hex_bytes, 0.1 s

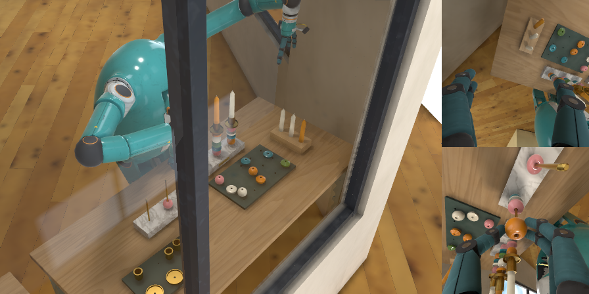R -123 1254 1290, 5 97 25, -98 0 21, 29, tips 0 -24 145, 12 23 147, -12 22 146. L 277 1037 1753, 0 100 0, -44 0 -90, 126, tips 0 75 145, 12 -74 147, -12 -74 147. Base. Camera 1432, 1 67 75, 100 -1 0

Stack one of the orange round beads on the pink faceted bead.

808802821800800800E33800800800800800800800800800800800800800800800000800800800800800800800800800800800800
